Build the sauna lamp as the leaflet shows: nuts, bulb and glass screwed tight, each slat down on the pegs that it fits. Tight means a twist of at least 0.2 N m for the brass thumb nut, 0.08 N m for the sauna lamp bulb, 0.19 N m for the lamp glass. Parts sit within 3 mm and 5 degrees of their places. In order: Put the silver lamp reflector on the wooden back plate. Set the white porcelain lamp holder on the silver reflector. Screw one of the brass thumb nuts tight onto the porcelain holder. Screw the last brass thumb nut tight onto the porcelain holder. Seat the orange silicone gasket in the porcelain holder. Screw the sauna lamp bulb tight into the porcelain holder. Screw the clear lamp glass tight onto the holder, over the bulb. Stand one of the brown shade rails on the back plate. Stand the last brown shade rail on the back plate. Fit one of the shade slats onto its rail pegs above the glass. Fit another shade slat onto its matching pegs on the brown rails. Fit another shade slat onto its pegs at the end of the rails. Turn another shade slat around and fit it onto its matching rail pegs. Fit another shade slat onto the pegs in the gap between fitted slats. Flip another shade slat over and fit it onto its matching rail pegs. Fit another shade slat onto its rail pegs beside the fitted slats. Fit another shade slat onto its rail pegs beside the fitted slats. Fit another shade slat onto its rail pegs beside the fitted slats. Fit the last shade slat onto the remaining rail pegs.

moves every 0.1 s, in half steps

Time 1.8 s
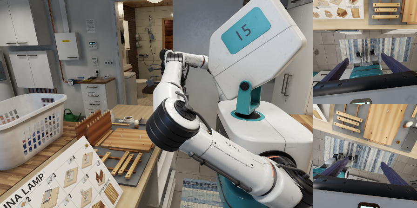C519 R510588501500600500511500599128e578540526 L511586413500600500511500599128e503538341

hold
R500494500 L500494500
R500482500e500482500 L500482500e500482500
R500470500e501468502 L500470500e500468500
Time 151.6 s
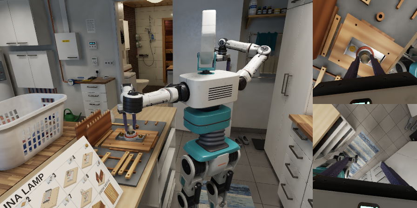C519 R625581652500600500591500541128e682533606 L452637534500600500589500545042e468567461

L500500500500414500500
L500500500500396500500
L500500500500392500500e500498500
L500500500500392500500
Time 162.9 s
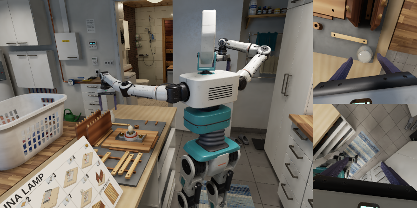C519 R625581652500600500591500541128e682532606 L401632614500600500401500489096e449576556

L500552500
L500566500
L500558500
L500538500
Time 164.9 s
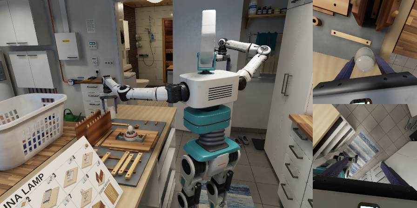C519 R625581652500600500591500541128e682532606 L405637612500600501402500480076e446581550

L578462470499442498500
L588468459499430498500
L593466447499422498500
L589462432500414497500e486486417
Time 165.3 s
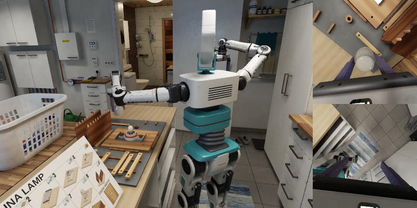C519 R625581652500600500591500541128e682532606 L424628604499600500425499434076e441583533

L581462419500404497500e489476412
L567462407499400496500
L552462398499402496500
L541462394499402496500
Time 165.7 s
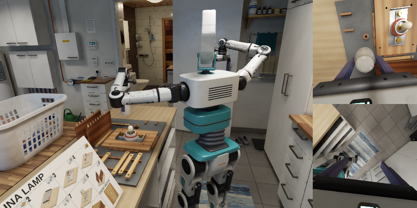C519 R625581652500600500591500541128e682532606 L439620584499600501489501401076e440578512

L533462390499404496500
L529462388498406497500
L528462387498406497500
L528466389499404498500
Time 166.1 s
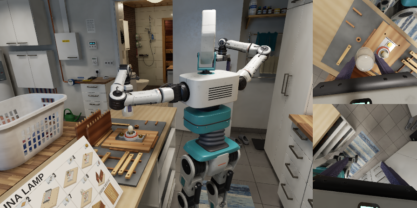C519 R625581652500600500591500541128e682532606 L446612559499600501558501419074e447572489

L526476393500402497500
L522494409499412496500e576448400
L517516431498432497500e578436418
L513536452499458498500e570442443
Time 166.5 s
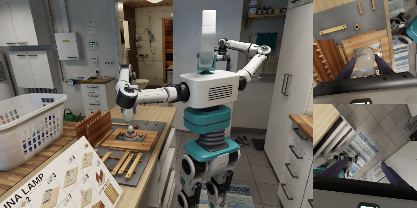C519 R625581652500600500591500541128e682533606 L451611539500600500596500471074e463561467

L508552468e552464462
L502562480e530486479
L500566490500500500500e511496491
L500558497e502500499
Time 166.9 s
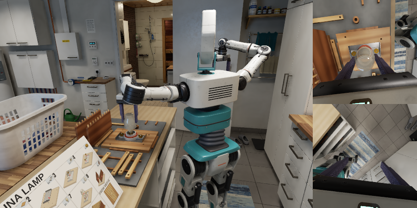C519 R625581652500600500591500541128e682532606 L452624534500600500598500478074e471556461

L500542500
L500524500
L500508500
L500500500
